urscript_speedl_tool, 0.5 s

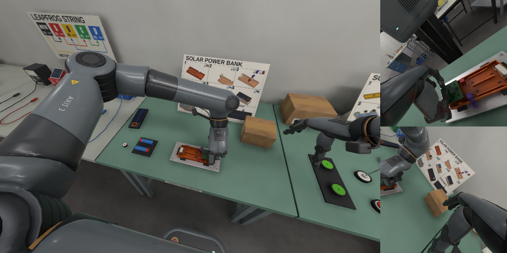R 346 350 241, 0 100 0, -13 0 99, 96, tips 17 -13 122, 29 106 123, 6 107 125, -18 107 121. L 96 487 288, 10 99 6, 5 -7 100, 15, tips 17 -25 108, 26 -67 109, 6 -45 64, -14 -43 56. Base. Camera 533, 0 74 68, 100 0 0

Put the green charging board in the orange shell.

speedl(in_tool([0.000, 0.000, 0.000, 0.00, 0.00, 0.00]), a=5) # right
rq_move(0) # right
set_thumb([0.000, 0.000, 0.000]) # right
set_index([0.000, 0.000, 0.000]) # right
set_middle([0.000, 0.000, 0.000]) # right
set_ring([0.000, 0.000, 0.000]) # right
speedl(in_tool([0.005, -0.001, 0.024, 0.01, 0.00, 0.01]), a=5) # left
rq_move(255) # left
set_thumb([0.000, 0.000, 0.000]) # left
set_index([0.000, 0.000, 0.000]) # left
set_middle([0.000, 0.000, 0.000]) # left
set_ring([0.000, 0.000, 0.000]) # left
set_base([0.000, 0.000, 0.000])
